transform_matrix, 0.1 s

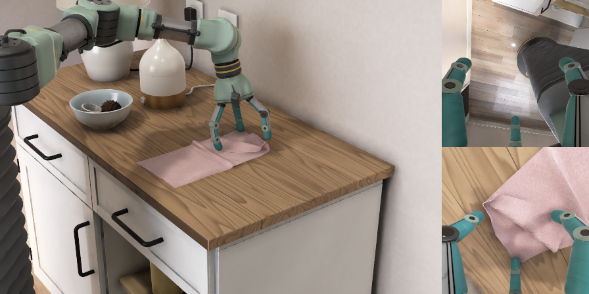R 486 -567 23, -7 -22 -97, 28 93 -24, 114, tips 0 -63 147, 59 35 146, -55 32 147. L 331 148 298, 0 0 -100, 0 -100 0, 142, tips 0 82 147, 71 -41 147, -71 -41 147. Camera -1073 -762 757, 89 14 -44, 15 -99 0
right matrix: -0.958 0.279 -0.073 0.486 0.288 0.931 -0.224 -0.567 0.005 -0.236 -0.972 0.023; gripper: 0.114; thumb: 0.000 -0.063 0.147; index: 0.059 0.035 0.146; middle: -0.055 0.032 0.147
left matrix: 1.000 0.001 -0.002 0.331 0.001 -1.000 0.000 0.148 -0.002 0.000 -1.000 0.298; gripper: 0.142; thumb: 0.000 0.082 0.147; index: 0.071 -0.041 0.147; middle: -0.071 -0.041 0.147

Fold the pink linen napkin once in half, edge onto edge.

right matrix: -0.958 0.278 -0.074 0.490 0.288 0.930 -0.227 -0.570 0.006 -0.239 -0.971 0.022; gripper: 0.125; thumb: 0.000 -0.067 0.147; index: 0.061 0.036 0.146; middle: -0.064 0.037 0.146
left matrix: 1.000 0.000 -0.001 0.331 0.000 -1.000 -0.001 0.149 -0.001 0.001 -1.000 0.297
